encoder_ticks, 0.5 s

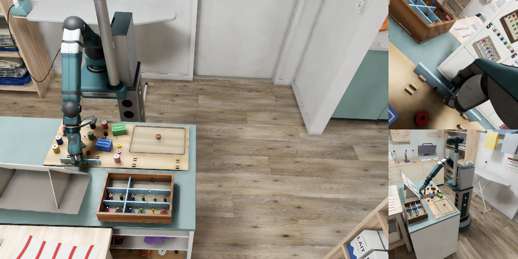R joints -91 36 98 10 0, 30 624 40, 0 0 -100, -3 100 0, 13, tips 15 33 124, 21 61 125, 4 61 125. Torso joints 588. Base. Camera -413 1434 1133, -5 -68 -73, -100 1 6
1008,2453,3161,2159,2047,13,15,33,124,21,61,125,4,61,125,588,0,0,2048

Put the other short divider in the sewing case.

1008,2453,3161,2158,2047,0,15,38,124,21,53,125,4,51,125,588,0,0,2048
